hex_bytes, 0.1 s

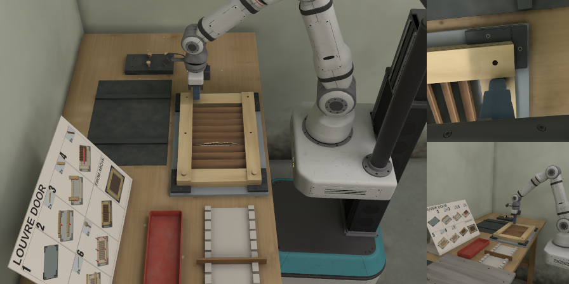R -57 1133 1187, 0 100 0, -1 0 100, 0. Base. Camera 1175, 0 75 66, 100 0 0

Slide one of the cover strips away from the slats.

822805800800800800FEF800800800
